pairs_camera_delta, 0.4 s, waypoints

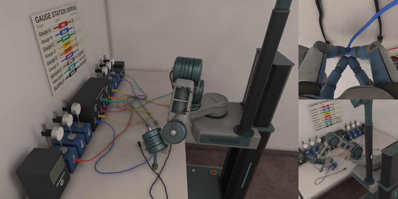R 37 189 931, 7 20 98, -66 -72 19, 9, tips 0 -18 155, 17 0 155, 0 10 152, -10 0 152. Base. Camera 1566, 0 -85 -52

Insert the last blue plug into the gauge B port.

position x=-40 y=-10 z=+2 rotation rx=+0.6 ry=-28.7 rz=-17.0 grip=-9 thumb thumb_x=+0 thumb_y=+12 thumb_z=-7 index index_x=-19 index_y=+0 index_z=-12 middle middle_x=+0 middle_y=-12 middle_z=-8 ring ring_x=+11 ring_y=+0 ring_z=-8 | base forward=+0 left=+0 turn_left=-0.1
